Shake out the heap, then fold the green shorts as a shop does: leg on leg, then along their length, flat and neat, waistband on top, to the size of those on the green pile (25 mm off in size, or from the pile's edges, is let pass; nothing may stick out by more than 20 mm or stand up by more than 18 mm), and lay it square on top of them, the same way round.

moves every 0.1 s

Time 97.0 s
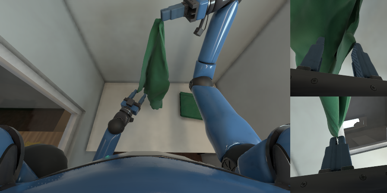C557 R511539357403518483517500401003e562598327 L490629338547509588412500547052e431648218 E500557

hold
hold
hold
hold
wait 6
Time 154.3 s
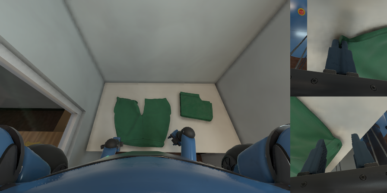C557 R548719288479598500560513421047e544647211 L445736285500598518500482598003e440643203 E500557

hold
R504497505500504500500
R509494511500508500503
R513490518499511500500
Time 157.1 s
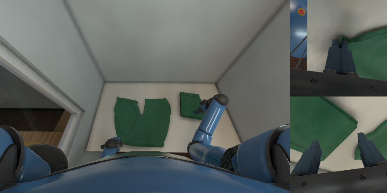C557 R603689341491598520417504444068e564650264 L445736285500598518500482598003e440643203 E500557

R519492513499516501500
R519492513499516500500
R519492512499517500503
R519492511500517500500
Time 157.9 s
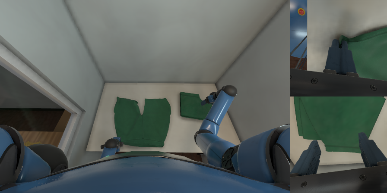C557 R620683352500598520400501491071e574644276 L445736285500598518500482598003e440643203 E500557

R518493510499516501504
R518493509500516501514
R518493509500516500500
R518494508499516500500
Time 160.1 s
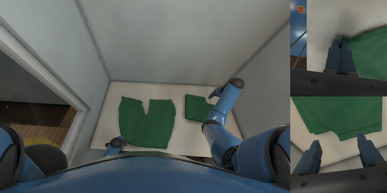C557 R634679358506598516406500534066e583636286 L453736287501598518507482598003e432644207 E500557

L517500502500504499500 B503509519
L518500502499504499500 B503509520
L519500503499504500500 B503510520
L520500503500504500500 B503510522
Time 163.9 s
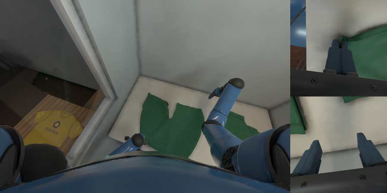C557 R634679358506598516406500534066e583636286 L490720288506598516533483593003e424650229 E500557

R500520500e500520500 Le498519499
R500520499e500520500 Le499520499
R500520499e500520500 Le499520499
R500519500e500520500 Le500520500
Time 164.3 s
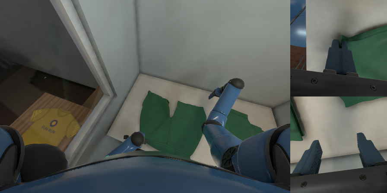C557 R634679358506598516406500534066e583636286 L490711288506598516533483593003e424650229 E500557

R500518500e500520500 Le500520500
R500516500e500519500 L500501500e500519500
R499514500e500516500 Le501516501
R499512500e500513500 Le501513501
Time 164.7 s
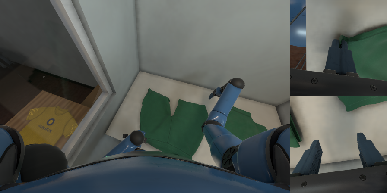C557 R634679358506598516406500534066e583636286 L490703288506598516533483593003e424650229 E500557

R500510500e500510500 Le501511501
R500508500e500508500
R500505500e500505500 L500501500
hold
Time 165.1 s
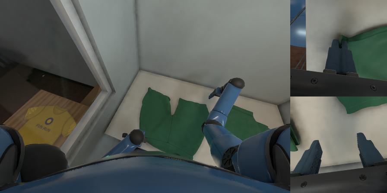C557 R634679358506598516406500534066e583636286 L490699288506599516533483593003e424650229 E500557

hold
R498502490498500501500
R496504481496500501500
R495505479496500501500 L500500499
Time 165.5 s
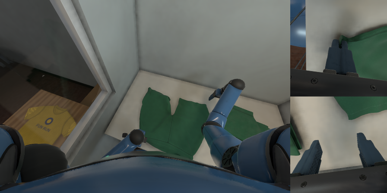C557 R633679354505599513406500534066e582638284 L490699288506599516533483593003e424650229 E500557

R495504479496499502500
R495504480496499502500
R495504481496500502500
R497502488497500501500
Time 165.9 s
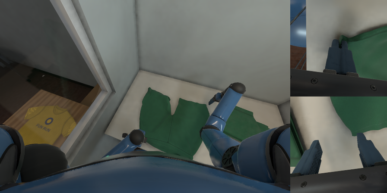C557 R631681345502600508406500534066e580640280 L490699288506599516533483593003e424650229 E500557

hold
R500500500
hold
R499500501
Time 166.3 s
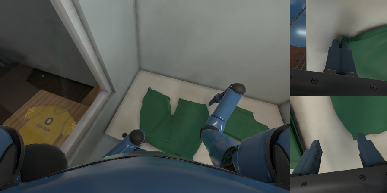C557 R630682344502600506406500534066e580641280 L490699288506599516533483593003e424650229 E500557

R495502505
R490505509501500500500
R486510514
R483514516502500499505
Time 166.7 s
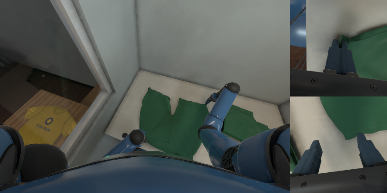C557 R626685349502600507406500534066e578641281 L490699288506599516533483593003e424650229 E500557

R486516514
R489519509502500500500
R493522505
R496523502501500500497
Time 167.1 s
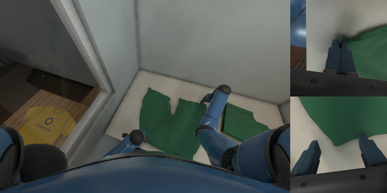C557 R621694353503599510406500534071e575642281 L490699288506599516533483593003e424650229 E500557

R498519500
R499515500
R500508500500500500507
hold
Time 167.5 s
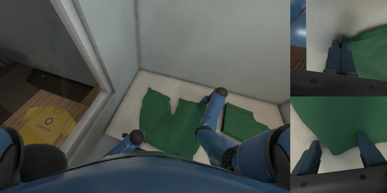C557 R621699353503599510406500534068e575642281 L490699288506599516533483593003e424650229 E500557

hold
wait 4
R500501500
R500502500
R500502500
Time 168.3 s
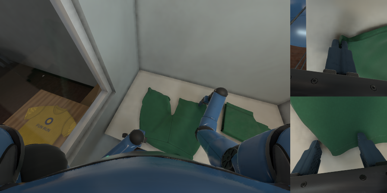C557 R621700353503599510406500534068e575642281 L490699288506599516533483593003e424650229 E500557

R500502500
R500502500
R500502500
hold
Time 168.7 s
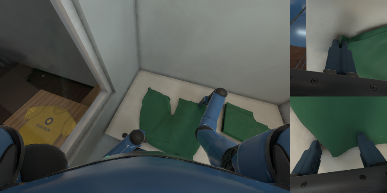C557 R621701353503599510406500534068e575642281 L490699288506599516533483593003e424650229 E500557

R500501500
R500501500500500500488
hold
hold
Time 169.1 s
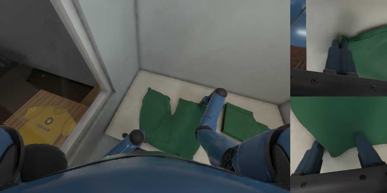C557 R621701353503599510406499534061e575642281 L490699288506599516533483593003e424650229 E500557

hold
R500500500500500499490
R500501500
R500502500500500500497
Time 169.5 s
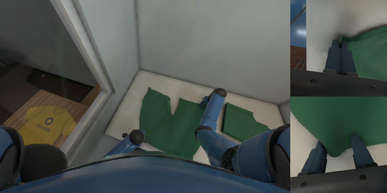C557 R621702353504599510406500534043e575642281 L490699288506599516533483593003e424650229 E500557

hold
hold
hold
R501502500500500500490
hold
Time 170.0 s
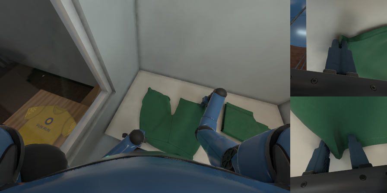C557 R621702353503599510406500534034e575642281 L490699288506598516533483593003e424650229 E500557

hold
hold
R500502500500500500490
R500503500
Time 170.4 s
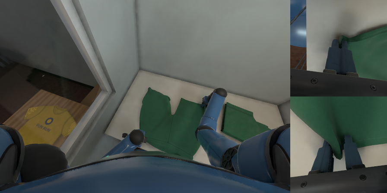C557 R621702353503599510406499534024e575642281 L490699288506598516533483593003e424650229 E500557

R501503500500500499497
R501502500
R501502500500500500490
hold
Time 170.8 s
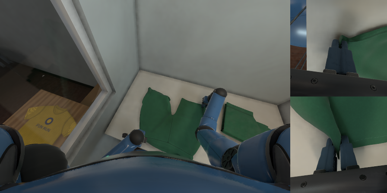C557 R621702353503599510406499534013e575642281 L490699288506598516533483593003e424650229 E500557

hold
hold
R500503500500500499493
R500503500500500499493
R500504499
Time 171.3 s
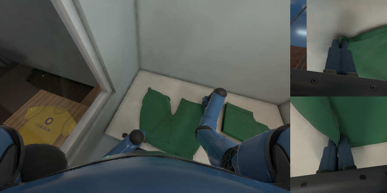C557 R621701354504599510406500534008e575642281 L490699288506598516533483593003e424650230 E500557

hold
R500503500
hold
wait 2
R501503500
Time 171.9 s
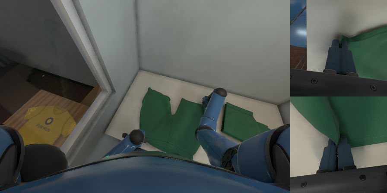C557 R621701353504599510406500534007e575642281 L490699288506598516533483593003e424650229 E500557

R500502500
hold
R500503500
hold
hold
hold
R500502500
hold
hold
R501503500
hold
R500502500
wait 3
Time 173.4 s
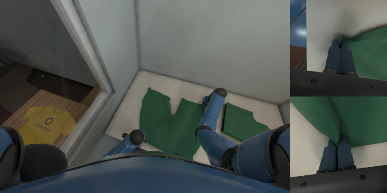C557 R621701353504599510406500534007e575642281 L490699288506598516533483593003e424650229 E500557

R500503500
hold
hold
hold
hold
hold
hold
hold
R500502500
hold
hold
R501503500
hold
R500502500
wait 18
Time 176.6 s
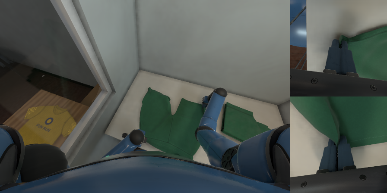C557 R621701353504599510406500534007e575642281 L490699288506598516533483593003e424650229 E500557

R502498500
R505496499
R508492499
R509487499499500500500
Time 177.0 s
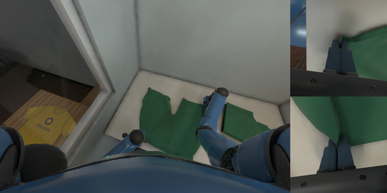C557 R623699353504599510406500534007e576642281 L490699288506599516533483593003e424650229 E500557

R510484499
R510485498500500500500
R508487499
R506491499
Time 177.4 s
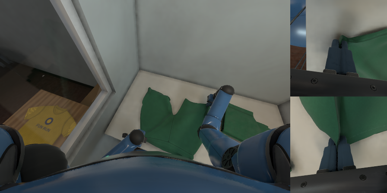C557 R627693352503600509406500534007e578640282 L490699288506598516533483593003e424650229 E500557

R503495500
hold
hold
R500500500
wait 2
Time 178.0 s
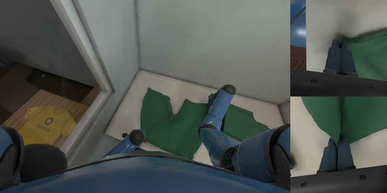C557 R627691352503599509406500534007e578640282 L490699288506598516533483593003e424650229 E500557

R500501500499500497500
R501502500498500494500
R501503500497499490500
R501503500496500488500
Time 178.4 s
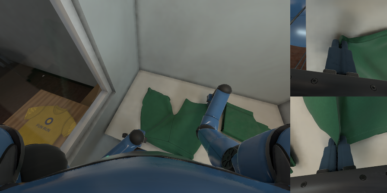C557 R627693352514599506406511533007e576641282 L490699288506598516533483593003e424650229 E500557

R501503501496500487500
R501503501496500487500
R501503500495500487500
R501502500495500486500
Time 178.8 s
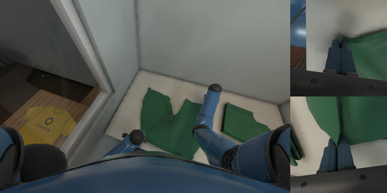C557 R628694352533594499411532531007e572642282 L490699288506598516533483593003e424650229 E500557

R501502500496500486500
R501503500496499487500
R501502500497500490500
R501501500498500493512
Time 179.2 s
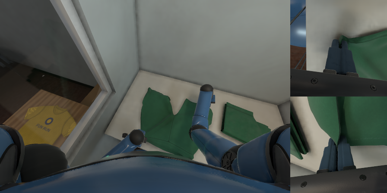C557 R628695352548587494417548529007e568643282 L490699288506598516533483593003e424650229 E500557

R500501500499500496500
R500500500
hold
R500500499500500500519
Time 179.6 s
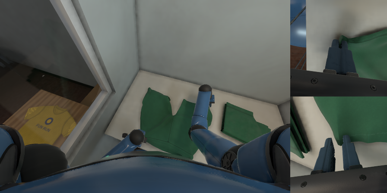C557 R628695352551586494418550529019e567643282 L490699288506599516533483593003e424650229 E500557

hold
hold
hold
R500500500500500500519
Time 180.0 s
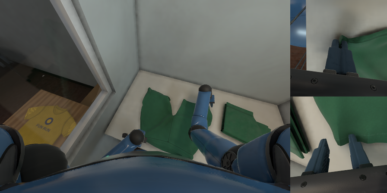C557 R628695352551586494418550529045e567643282 L490699288506599516533483593003e424650229 E500557

hold
hold
hold
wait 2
R502500500501500503500
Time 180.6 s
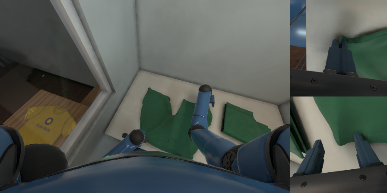C557 R628695352551586493418550529057e567643282 L490699288506598516533483593003e424650229 E500557

R504501500502500507500
R505501501504500512500
R505502501505500515500
R504501501505500516500
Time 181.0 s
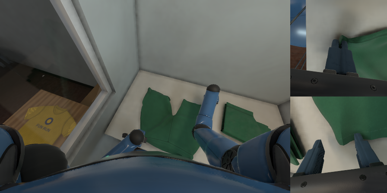C557 R630696352536593498411534531057e571642283 L490699288506598516533483593003e424650229 E500557

R502501501506500516503
R499502501506500516500
R498504501505500515500
R498507501504500512497
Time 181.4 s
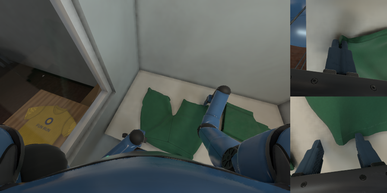C557 R630698353510599507406507533060e578640283 L490699288506598516533483593003e424650229 E500557

R498510501503500509500
R499506500502500505500
R499501500
hold
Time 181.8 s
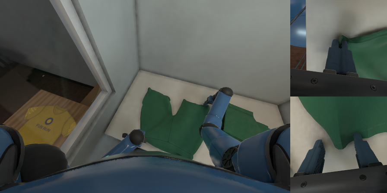C557 R630700353503599509406500533055e580639283 L490699288506599516533483593003e424650229 E500557

hold
hold
hold
R500501500
R500502500
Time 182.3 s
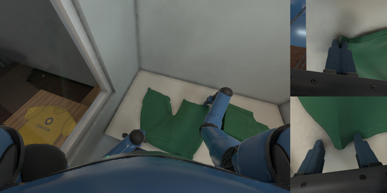C557 R630700353504599509406500533055e580639283 L490699288506599516533483593003e424650229 E500557

R500502500
R500502500
R500502500
R500502500
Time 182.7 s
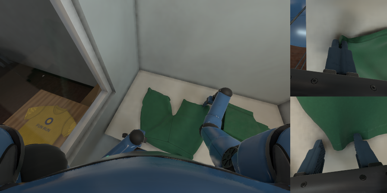C557 R630701353504600509406500533055e580639284 L490699288506598516533483593003e424650229 E500557

R500501500500500500486
hold
hold
hold
